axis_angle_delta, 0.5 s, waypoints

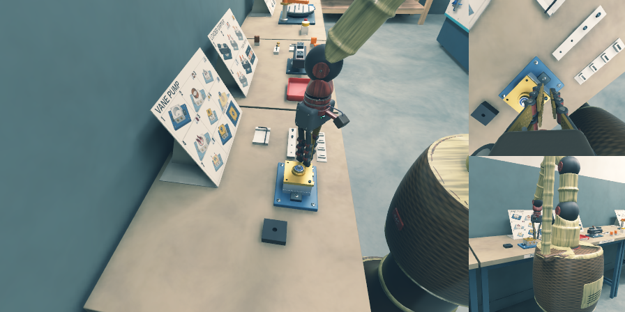R 461 -106 83, -1 1 -100, -73 -69 0, 13. Camera 585 487 613, 11 -73 -67, -99 -11 -4

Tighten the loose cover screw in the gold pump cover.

position: -2.0 2.0 -0.1; rotation: -0.92 -0.39 -0.01 0.9; gripper: 1.3
